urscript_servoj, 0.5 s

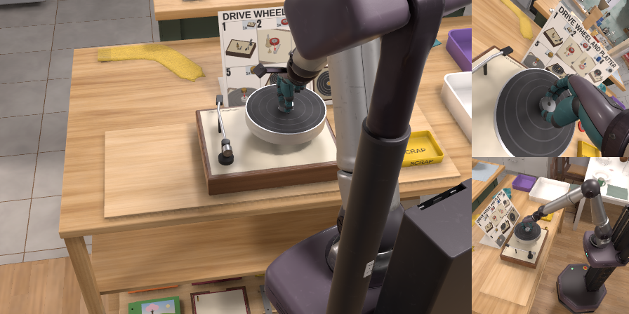R joints 10 29 -10 106 12 9 -7, 565 -162 181, -1 0 -100, 92 -39 -1, 28, tips 15 26 124, 23 69 125, 5 69 125, -10 42 56, -22 42 51. Torso joints 712. Base. Camera -392 533 1112, 63 -36 -69, -50 -87 0
servoj([0.1766, 0.4998, -0.1821, 1.8565, 0.2165, 0.1547, -0.1139])
rq_move(180)
set_thumb([0.015, 0.026, 0.124])
set_index([0.023, 0.069, 0.125])
set_middle([0.005, 0.069, 0.125])
set_ring([-0.010, 0.042, 0.056])
set_little([-0.022, 0.042, 0.051])
set_torso([0.712])
set_base([0.000, 0.000, 0.0000])

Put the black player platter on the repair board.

servoj([0.1331, 0.4454, -0.1946, 1.8365, 0.1961, 0.2268, -0.1092])
rq_move(219)
set_thumb([0.018, 0.057, 0.112])
set_index([0.021, 0.052, 0.120])
set_middle([0.005, 0.052, 0.118])
set_ring([-0.010, 0.042, 0.057])
set_little([-0.021, 0.042, 0.051])
set_base([0.000, 0.000, 0.0001])
